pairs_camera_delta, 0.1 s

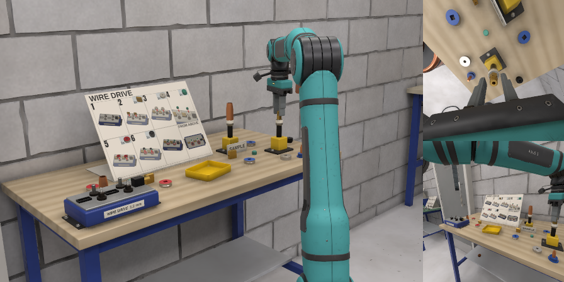R 251 -109 1808, 3 96 26, -36 -23 90, 32. Camera 517, -3 -97 -26

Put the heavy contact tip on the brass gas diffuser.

position x=+6 y=-24 z=-14 rotation rx=-0.3 ry=-6.9 rz=-1.8
